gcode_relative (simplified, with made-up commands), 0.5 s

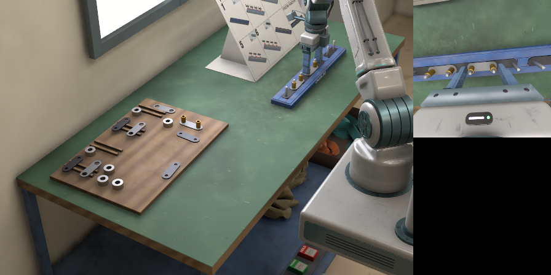R 445 -456 47, 0 0 -100, -2 -100 0, 74. Base. Camera -254 1257 1058, 44 -69 -58, -85 -53 -2

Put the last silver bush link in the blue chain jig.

G91 G1 X-0.5 Y1.4 Z29.0 A0.0 B-0.1 C-0.2 S74.2
